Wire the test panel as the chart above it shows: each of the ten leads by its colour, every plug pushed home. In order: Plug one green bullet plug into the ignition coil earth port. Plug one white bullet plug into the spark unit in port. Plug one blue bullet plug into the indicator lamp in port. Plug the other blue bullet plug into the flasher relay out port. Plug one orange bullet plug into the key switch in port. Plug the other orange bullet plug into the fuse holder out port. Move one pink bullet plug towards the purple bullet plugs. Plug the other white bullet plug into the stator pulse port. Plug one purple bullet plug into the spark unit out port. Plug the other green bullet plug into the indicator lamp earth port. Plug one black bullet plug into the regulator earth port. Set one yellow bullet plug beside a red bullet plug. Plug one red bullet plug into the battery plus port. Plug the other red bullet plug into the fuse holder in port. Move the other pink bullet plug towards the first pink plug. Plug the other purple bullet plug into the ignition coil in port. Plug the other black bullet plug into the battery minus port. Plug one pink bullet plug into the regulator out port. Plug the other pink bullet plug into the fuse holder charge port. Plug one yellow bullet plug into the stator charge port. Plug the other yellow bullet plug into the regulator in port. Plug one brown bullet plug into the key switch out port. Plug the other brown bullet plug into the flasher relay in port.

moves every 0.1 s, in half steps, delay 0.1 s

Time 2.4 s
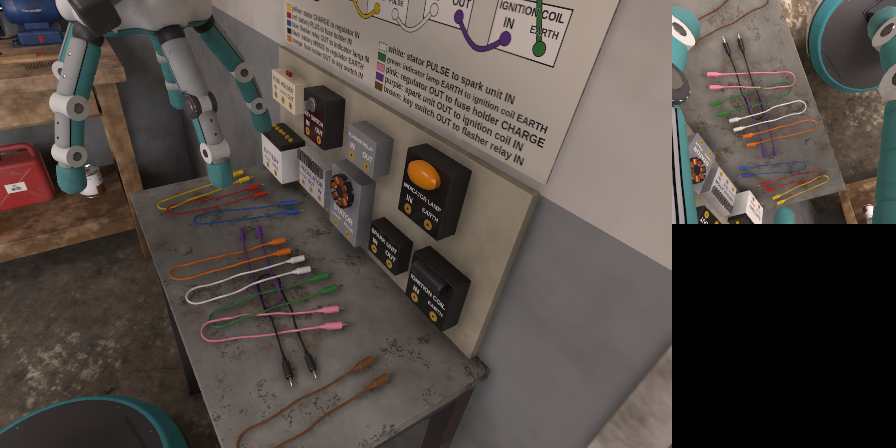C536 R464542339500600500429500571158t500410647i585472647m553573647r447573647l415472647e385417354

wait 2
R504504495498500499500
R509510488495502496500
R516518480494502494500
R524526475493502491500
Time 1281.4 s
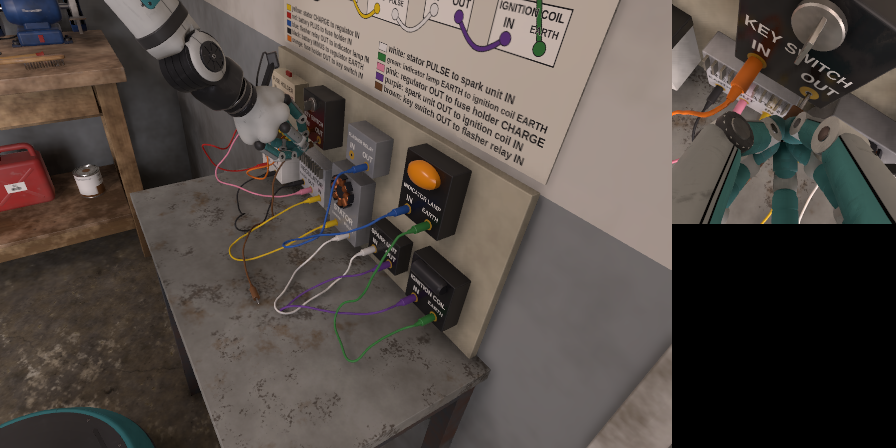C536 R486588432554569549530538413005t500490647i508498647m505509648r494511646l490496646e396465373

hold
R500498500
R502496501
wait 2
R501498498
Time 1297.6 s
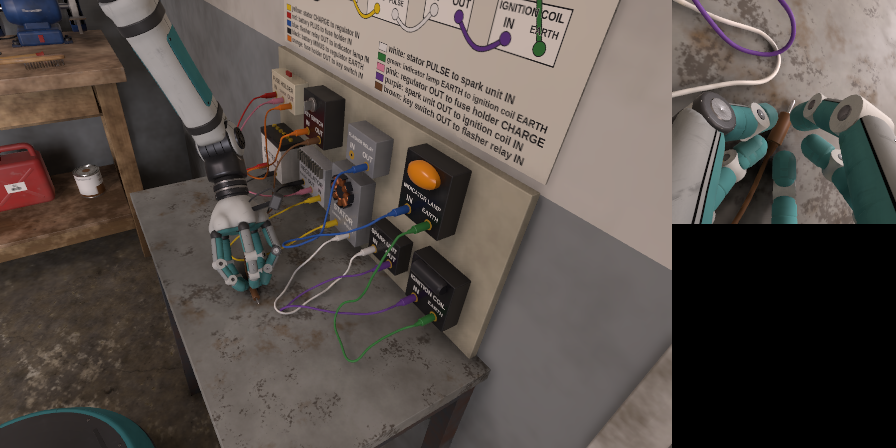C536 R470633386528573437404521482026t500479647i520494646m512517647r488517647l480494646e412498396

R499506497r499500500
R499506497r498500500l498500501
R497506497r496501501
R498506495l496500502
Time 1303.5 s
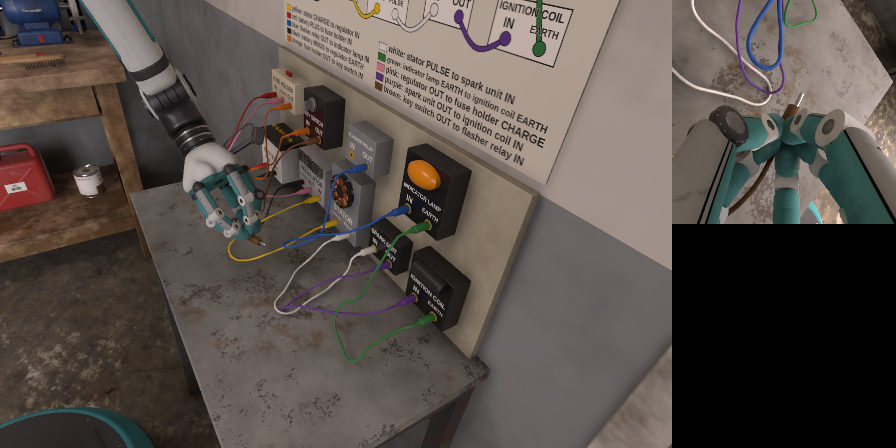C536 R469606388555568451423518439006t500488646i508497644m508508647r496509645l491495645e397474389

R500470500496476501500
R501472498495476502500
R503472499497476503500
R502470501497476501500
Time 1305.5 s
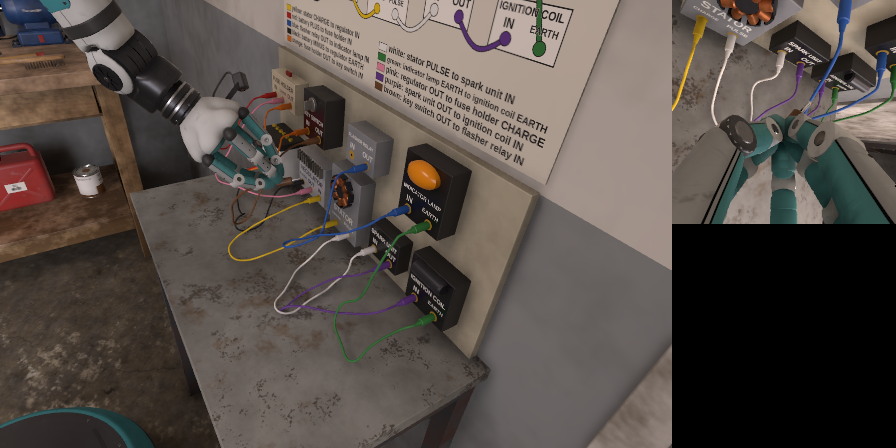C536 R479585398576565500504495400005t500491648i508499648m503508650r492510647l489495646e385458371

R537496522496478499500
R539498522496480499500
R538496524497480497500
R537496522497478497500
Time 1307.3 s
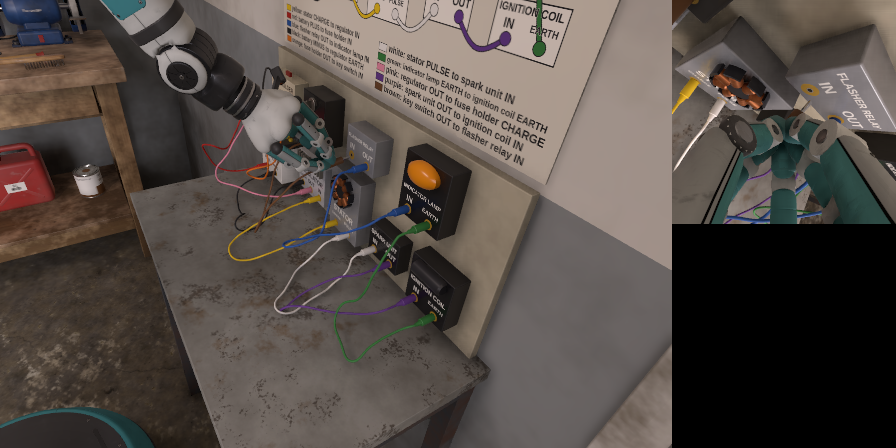C536 R499584412575564518532489406004t500491648i508499648m503508650r492510647l489495646e395464372

R501496503
R501496504
R501498504
R499498504
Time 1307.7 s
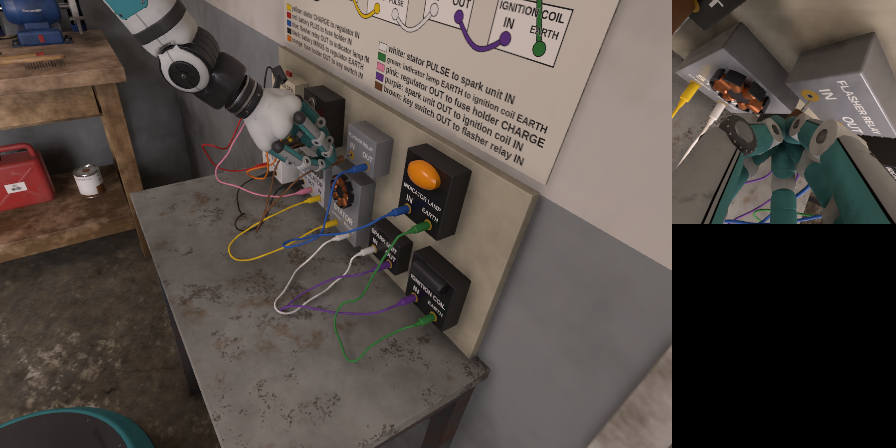C536 R499584413575563518532489406004t500491648i508499648m503508650r492510647l489495646e395464373

hold
R498498499
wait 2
R500500500
R502500501
hold
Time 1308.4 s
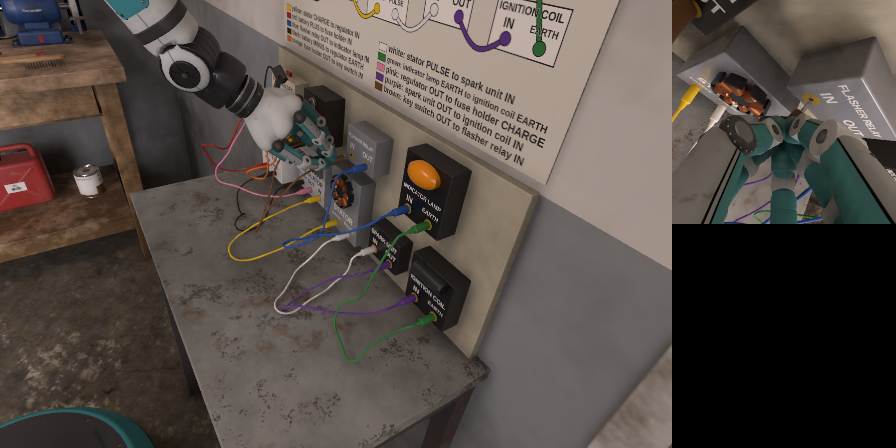C536 R499584413575563518532489406004t500491648i508499648m503508650r492510647l489495646e395464373

R500498500
R501498498
R503498499
hold
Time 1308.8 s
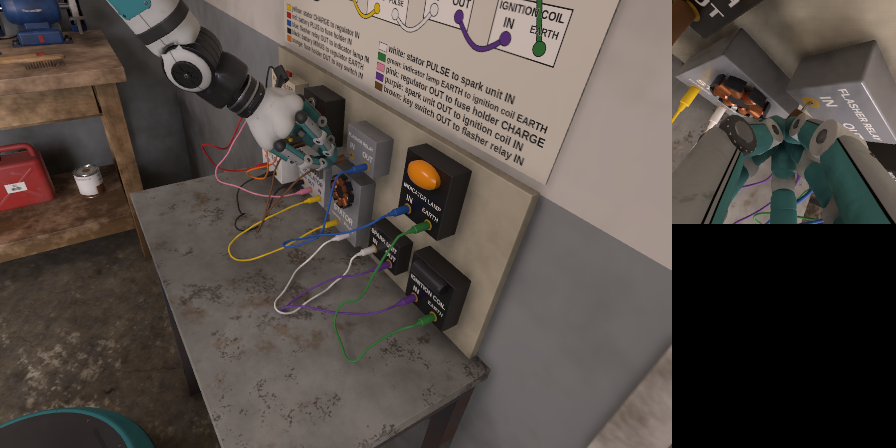C536 R500584414575563518532489406004t500491648i508499648m503508650r492510647l489495646e396465373

R502498501
hold
hold
hold
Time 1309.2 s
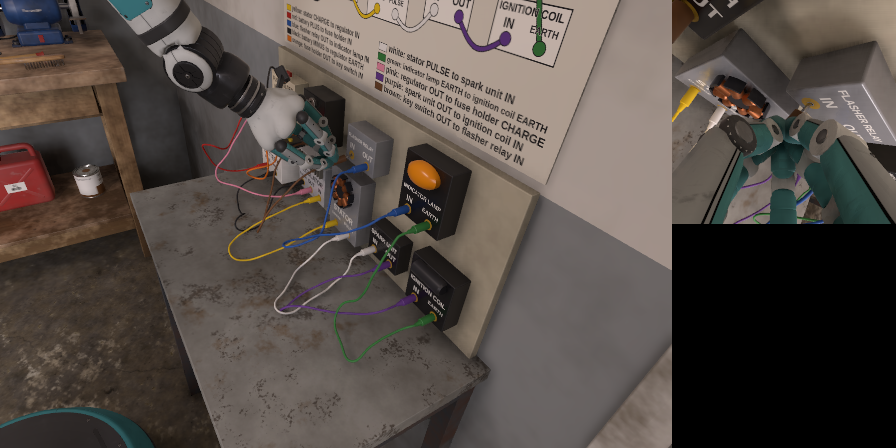C536 R500584414575564518532489406004t500491648i508499648m503508650r492510647l489495646e396465373

R503496499
R503494497
hold
R503494497
R505494498
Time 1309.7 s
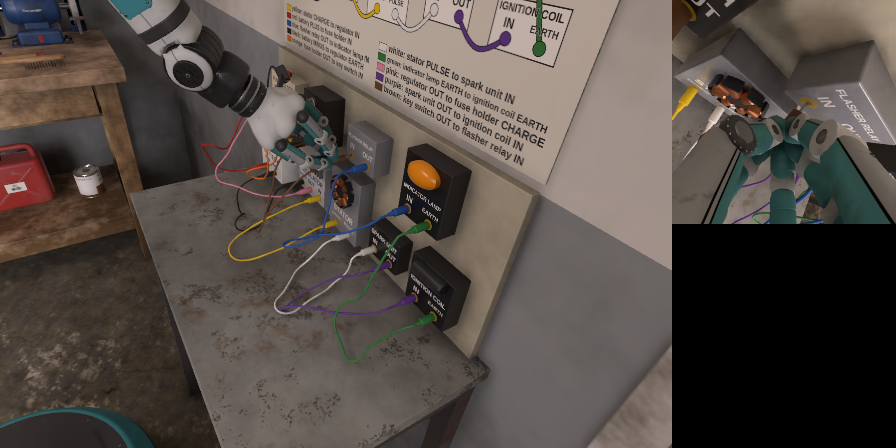C536 R500583414575564518532489406004t500491648i508499648m502508650r492510647l489495646e396465373

R505494498
R503492497m492484490
R503492497i486503491
hold
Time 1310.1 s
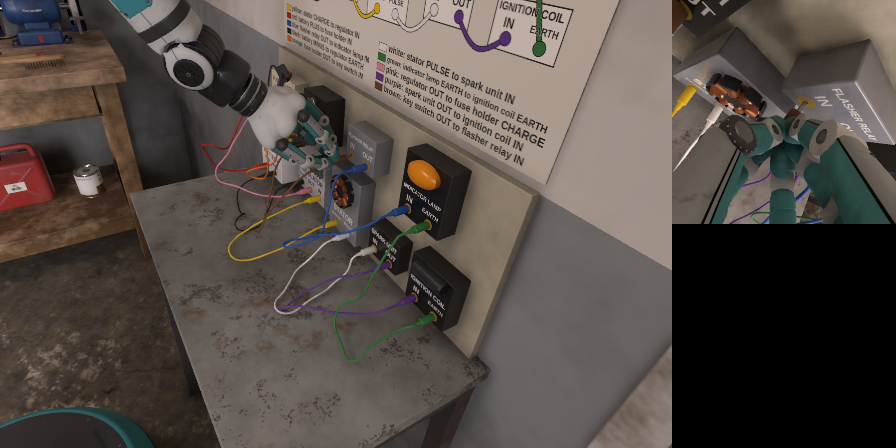C536 R501583413575564518532489406004t500491648i508499648m502508650r491510647l489495646e396465373

hold
hold
hold
hold
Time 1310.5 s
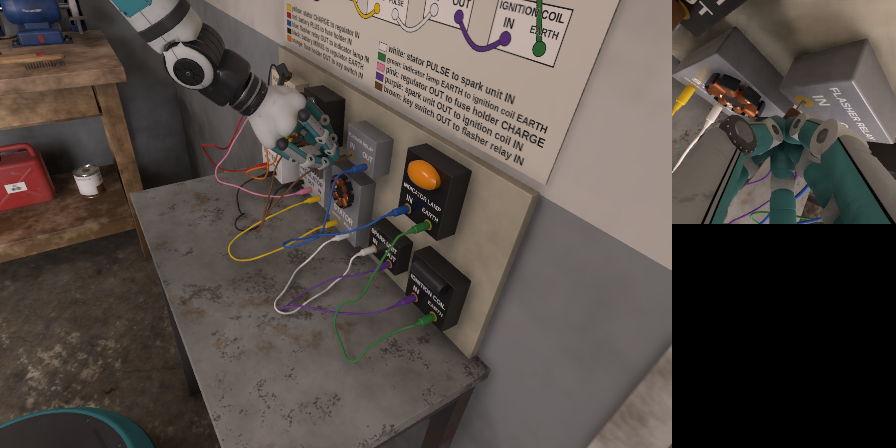C536 R501583413575564518532489406004t500491648i508499648m502508650r491510647l489495646e395464373

R505494498
R505492498
R505492498
R507492498
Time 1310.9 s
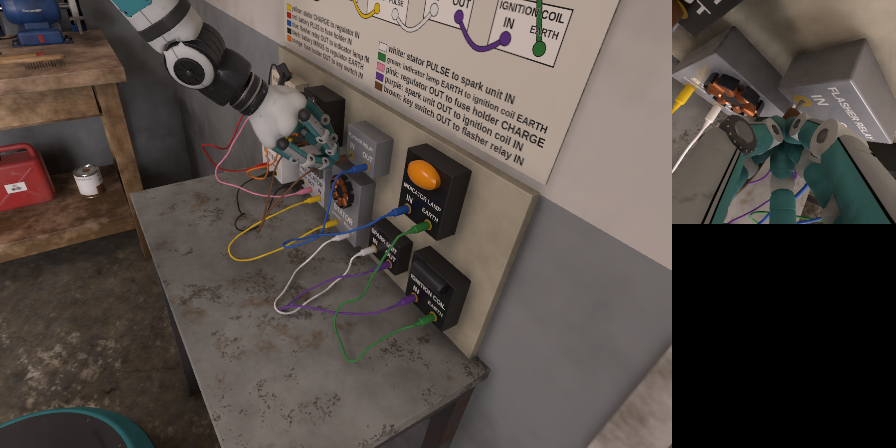C536 R501582413575564518532489406004t500491648i508499647m502508650r491510647l489495646e395464373

R507490498
R505490498
R505492498
R505492498
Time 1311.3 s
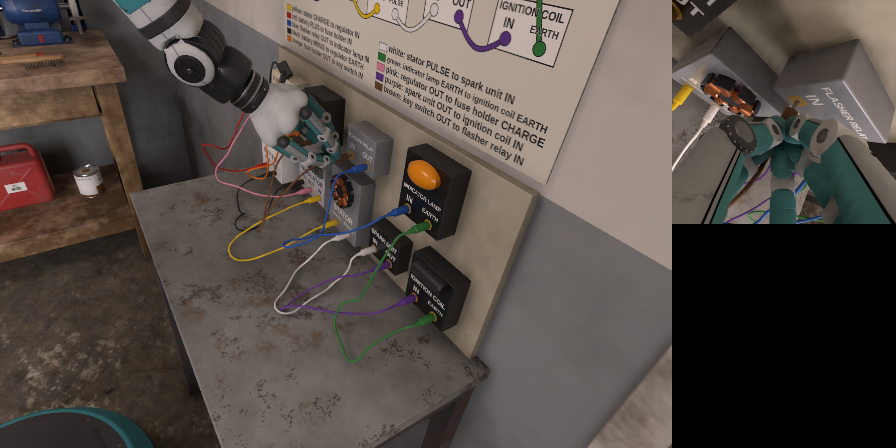C536 R502582413575564518532489406004t500491648i508499648m502508650r492510647l489495646e395464372

R506494500
R506494500
hold
R506494500
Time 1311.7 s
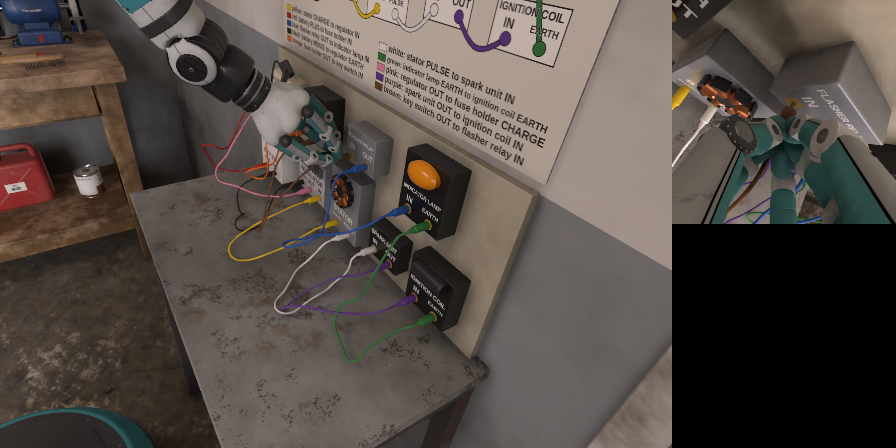C536 R502581413575564518532489406004t500491647i508499648m502508650r492510647l489495646e395464372

hold
hold
hold
R501496498
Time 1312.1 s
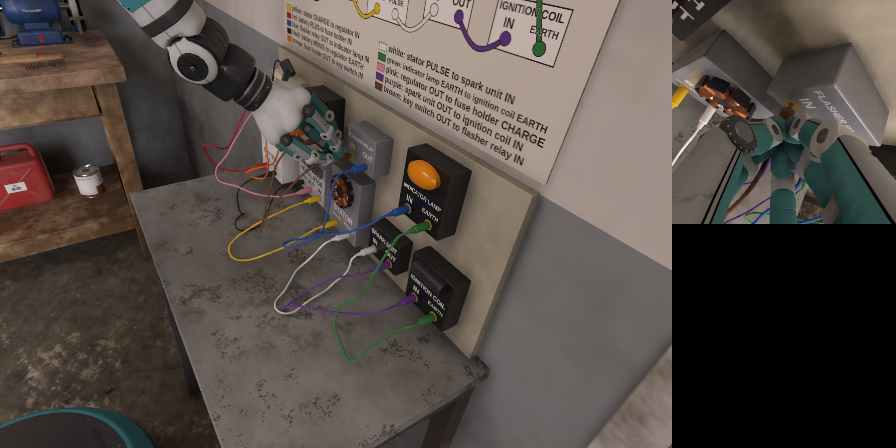C536 R503581413575564518532489406004t500491648i508499648m502508650r491510647l489495646e395464372

R499496497t500511494
R497498497t500506496i491502494m496489493r506493495l507504495
R497498497501500498500t500498498i501498497m503499496r502499498l500501498
R498500495501498496500t500492499i508496499m507506497r498504500l495500500
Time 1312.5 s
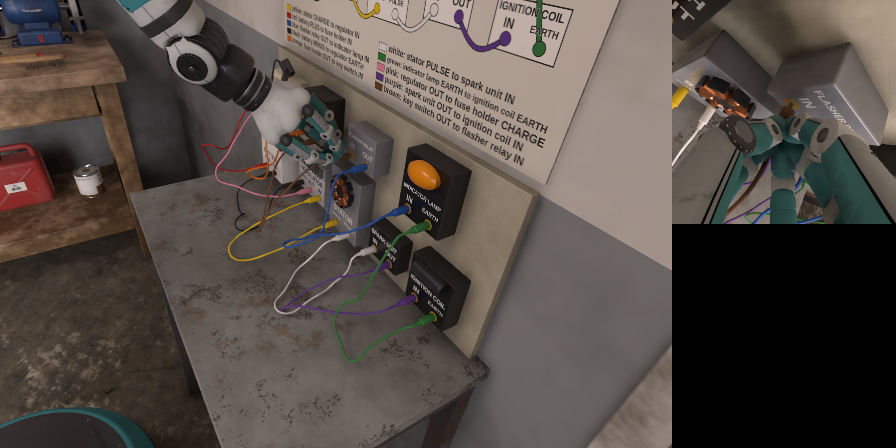C536 R502581413575563518532489406005t500490648i508498647m503508650r492510647l489495646e395464372

R498502495504498495500m507506498r498504500l494500501
R498504495504498495500t500495500m505505499l496500501
R499504497504498495500l497500501
R499506497504498495500
